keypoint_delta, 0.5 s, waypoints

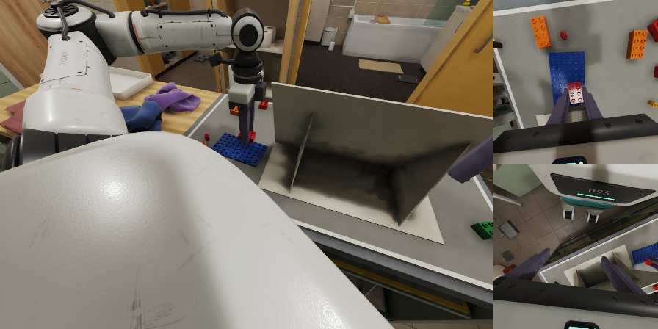R 208 100 32, 0 100 0, -58 0 82, 128. L 1 350 430, 0 100 1, 32 -1 95, 30. Base. Head 54 49. Camera 416, 0 75 66, 100 0 0

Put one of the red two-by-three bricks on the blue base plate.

R500500500 L496519477493500470508499529 B500500500 E499500
